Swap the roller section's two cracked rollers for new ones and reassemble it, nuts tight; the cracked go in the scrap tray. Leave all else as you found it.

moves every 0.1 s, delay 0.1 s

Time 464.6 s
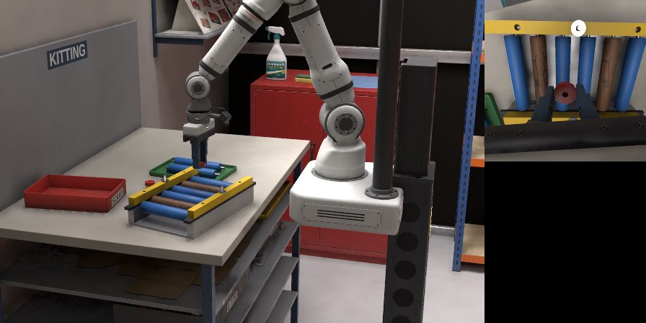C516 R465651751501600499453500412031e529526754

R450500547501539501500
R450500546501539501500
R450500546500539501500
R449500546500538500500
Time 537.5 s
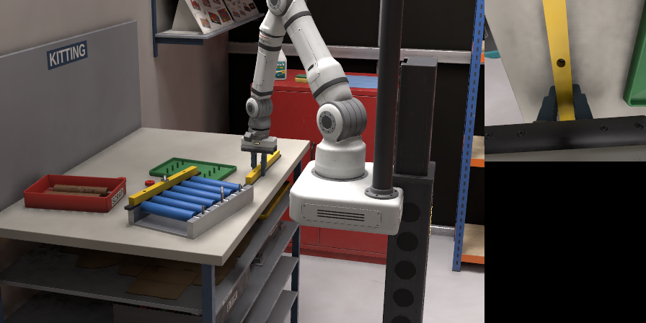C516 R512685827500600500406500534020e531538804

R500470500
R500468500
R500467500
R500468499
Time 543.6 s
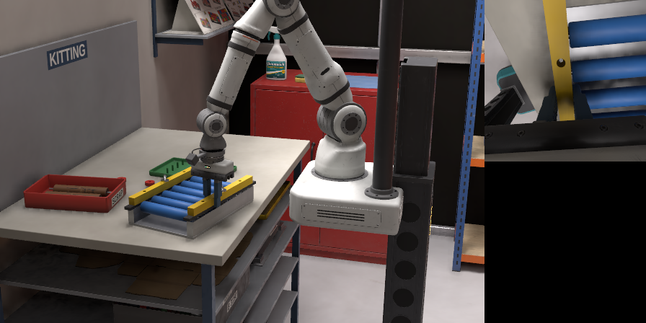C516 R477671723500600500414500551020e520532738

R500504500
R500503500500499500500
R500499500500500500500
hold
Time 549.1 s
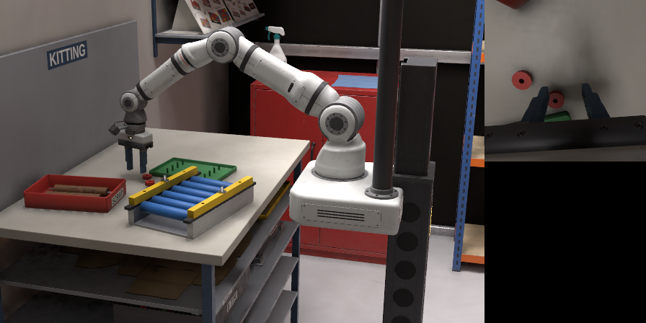C516 R413677817500600500418500558048e486570788

R520499508500498500500
R511499505
R505500502500499500500
R501500500
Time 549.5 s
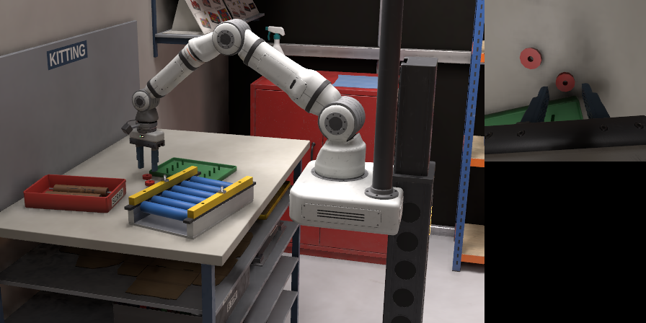C516 R421677820499600500417500556048e490565790

hold
hold
hold
R499504499500508500500
R498508498500516499500
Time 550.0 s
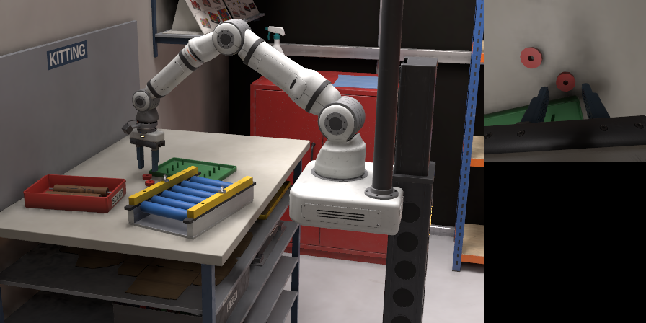C516 R421677820500600500417500555048e490565790

R498512498501516499500
R498513498501511500500
R500513499500505500500
R500512500500502500472
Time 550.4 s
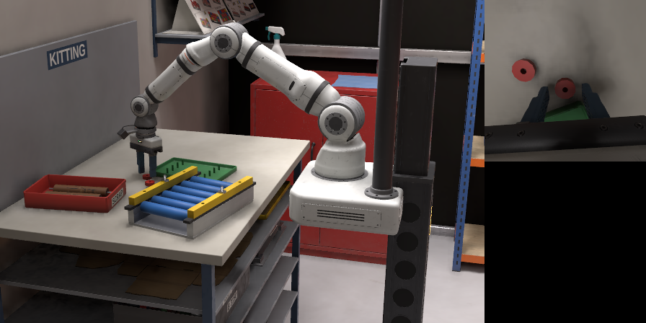C516 R420682819500600501429500570048e489567790

R500508500
hold
hold
hold
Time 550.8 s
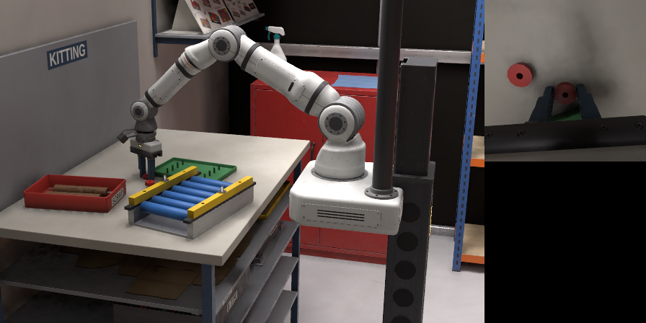C516 R420684819500600501429500571034e487569791

hold
hold
hold
R500487500
R500473500
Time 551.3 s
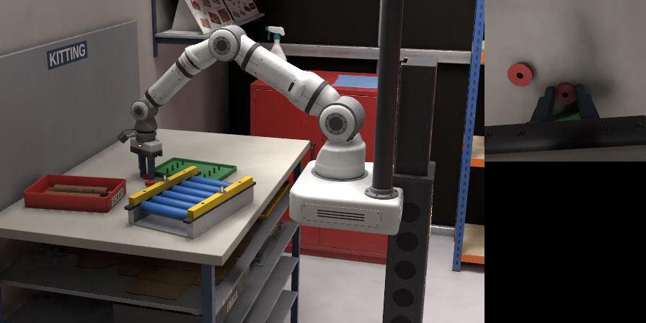C516 R420684819500600501429500571031e488569791

R500457500
R501450499
R502446497
R506448492499498500500
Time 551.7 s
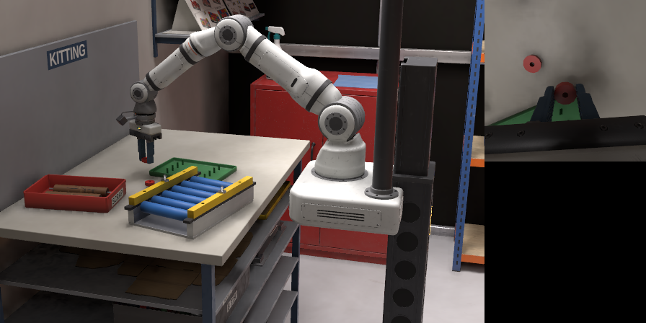C516 R420667819500600501429499571031e492561789

R515457480499492500500
R524469467500485500500
R533483455500479499500
R538493448500477499500
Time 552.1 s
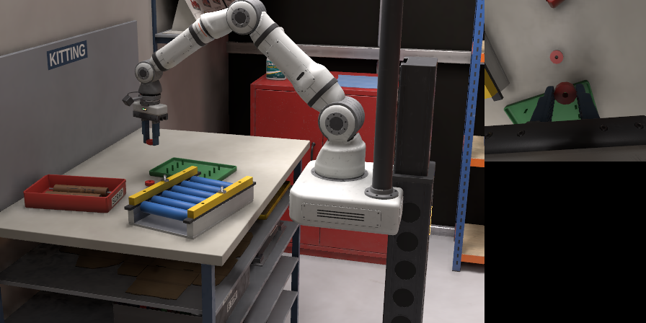C516 R427652810500600501420499560031e501548783

R541499445500476499500
R543500444500475500500
R543500444500475500500
R542500444499476500500
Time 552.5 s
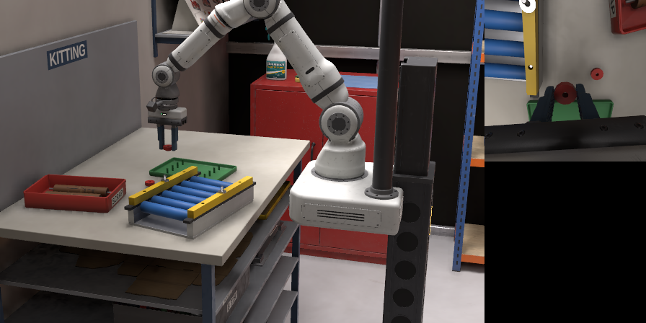C516 R443651788500600501405500530031e512536771

R542500444499476499500
R542500443500476499500
R542499443500475499500
R542499443499475500500
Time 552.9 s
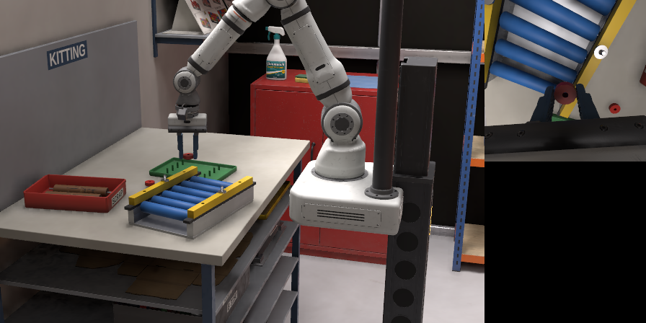C516 R460651765500600501400500497031e524528761

R542500444499475500500
R541500445499476500500
R536501451500478499500
R529502460500481499500
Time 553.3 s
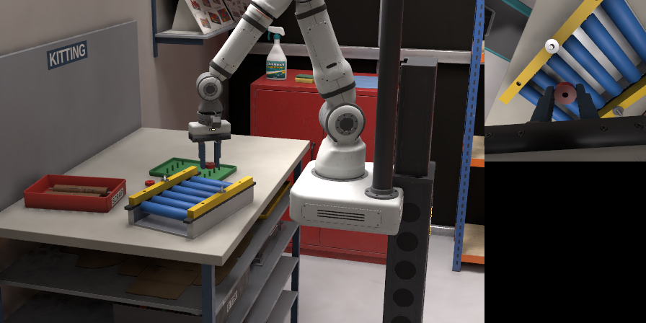C516 R477651743500600501407500463031e536523752

R519509473499488499500
R510515484
R503513494
R501506498
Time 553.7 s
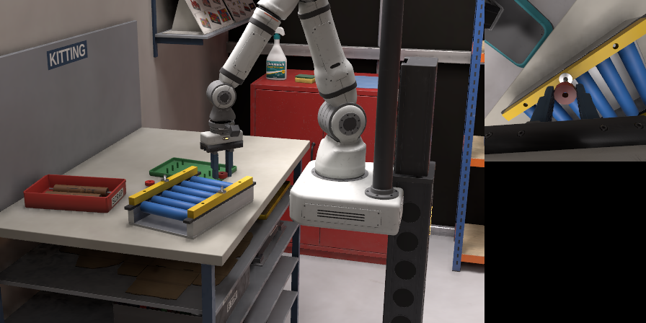C516 R484655734501600500413501451031e538522748

hold
hold
hold
hold
